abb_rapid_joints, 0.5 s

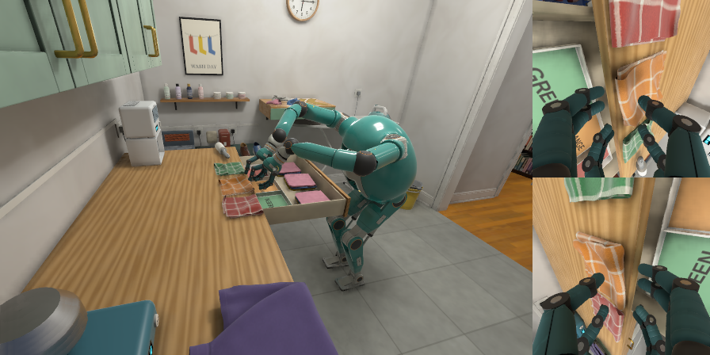R joints 136 29 -111 66 -93 43 67, 726 60 917, 62 18 -76, -76 -10 -64, 47, tips 0 -33 146, 12 31 147, -12 31 147. L joints 107 60 -71 87 -113 59 50, 720 140 917, 62 -18 -77, 76 -9 64, 47, tips 0 33 146, 12 -31 147, -12 -31 147. Torso joints 377. Base. Camera 940 1108 1433, -24 -86 -44, -97 25 3
T_ROB_R: MoveAbsJ [135.6,28.8,-110.9,66.0,-93.1,43.1,66.7], vmax, fine, tool0;
T_ROB_R: g_MoveTo 46.7;
T_ROB_R: Set_thumb [0.0,-32.6,145.8];
T_ROB_R: Set_index [11.5,31.2,147.1];
T_ROB_R: Set_middle [-11.5,31.2,146.9];
T_ROB_L: MoveAbsJ [107.4,59.6,-70.9,87.2,-113.4,59.3,49.8], vmax, fine, tool0;
T_ROB_L: g_MoveTo 46.7;
T_ROB_L: Set_thumb [0.0,32.5,145.5];
T_ROB_L: Set_index [11.5,-31.2,146.6];
T_ROB_L: Set_middle [-11.5,-31.2,146.6];
Set_torso [377.3];
Set_base [0.0,0.0,0.0];

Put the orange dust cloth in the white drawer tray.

T_ROB_R: MoveAbsJ [131.8,26.3,-111.3,61.7,-94.2,40.8,65.8], vmax, fine, tool0;
T_ROB_R: g_MoveTo 46.8;
T_ROB_R: Set_thumb [0.0,-32.7,145.7];
T_ROB_R: Set_index [11.5,31.3,147.0];
T_ROB_R: Set_middle [-11.5,31.3,146.9];
T_ROB_L: MoveAbsJ [105.2,57.5,-72.6,84.1,-115.1,55.8,49.6], vmax, fine, tool0;
T_ROB_L: g_MoveTo 46.8;
T_ROB_L: Set_thumb [0.0,32.6,145.5];
T_ROB_L: Set_index [11.5,-31.4,146.5];
T_ROB_L: Set_middle [-11.5,-31.3,146.5];
Set_torso [380.2];
Set_base [-0.1,0.0,0.0];
